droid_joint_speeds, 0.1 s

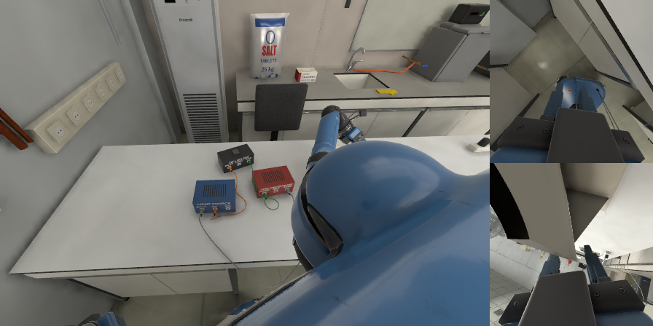R joints 64 57 41 -56 -96 -133, 197 -871 261, -75 -35 -56, 64 -58 -50, 47. L joints -3 -15 139 0 -111 3, 352 201 116, 22 -1 -98, 0 -100 1, 31. Torso joints 782. Base. Head -42 46. Camera 90 -55 809, 52 -46 -72, -67 -74 0

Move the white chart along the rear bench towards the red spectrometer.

[-0.18, 0.10, 0.05, -0.03, -0.23, -0.03, 0.50, -0.01, 0.00, 0.00, 0.00, 0.00, 0.01, 0.67, 0.000, 0.000, 0.000, 0.00, 0.00, 0.00]
